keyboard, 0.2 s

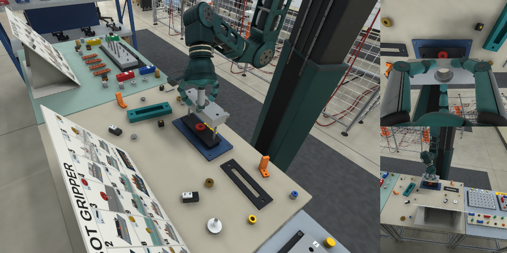R 38 400 532, 1 100 4, -11 -4 99, 52, tips 0 -25 147, 22 13 148, -46 27 153. Base. Camera 551, 2 68 73, 100 -4 0

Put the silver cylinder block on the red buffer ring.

> f3 x15
